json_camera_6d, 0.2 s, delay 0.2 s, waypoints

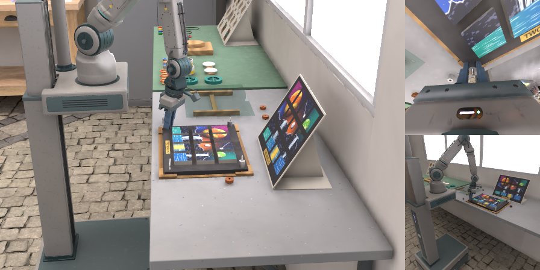R -122 -39 1992, -19 85 48, -43 37 -82, 17. Base. Camera 822, 0 -91 -41
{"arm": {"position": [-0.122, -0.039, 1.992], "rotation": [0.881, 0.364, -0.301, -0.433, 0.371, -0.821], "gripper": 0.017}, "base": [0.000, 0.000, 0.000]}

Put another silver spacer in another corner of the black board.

{"arm": {"position": [-0.122, -0.039, 1.992], "rotation": [0.887, 0.358, -0.292, -0.424, 0.379, -0.823], "gripper": 0.030}, "base": [0.000, 0.000, 0.000]}
